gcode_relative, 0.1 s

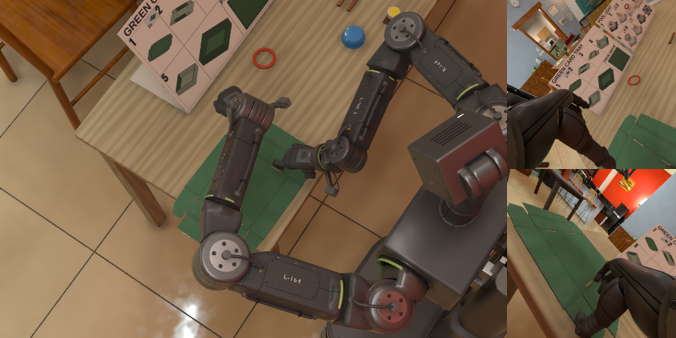R 431 -5 23, 15 5 -99, 93 34 16, 35, tips 13 5 98, 13 69 92, 5 37 63, -9 34 56, -18 33 50. L 554 14 248, 0 1 -100, -93 38 0, 60, tips 13 11 103, 13 -88 104, 5 -37 63, -9 -34 56, -18 -33 50. Base. Camera 35 487 1709, 27 -25 -93, -81 -59 -8

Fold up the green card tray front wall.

T1 G91 G1 X0.0 Y0.0 Z0.0 A0.0 B0.0 C0.0 S33.3
T1 M100 (thumb) 0.3 0.7 -1.3
T2 G91 G1 X1.7 Y7.4 Z-15.0 A0.1 B0.1 C-4.0 S60.5
